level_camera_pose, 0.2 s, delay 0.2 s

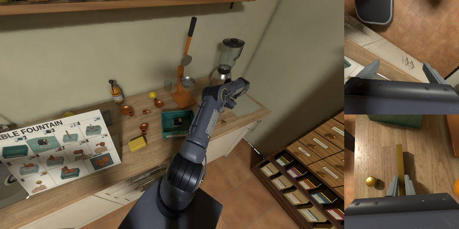R 317 605 569, -46 87 -20, -41 0 91, 15. L -574 425 -154, 0 100 0, -59 0 -81, 110. Base. Head -54 48. Camera 639, 0 74 67, 100 0 0
R579651392454587480459500591015 L356606212500600500441500419110 B500500500 E500500

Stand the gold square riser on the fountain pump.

R576639391460590482460501592000
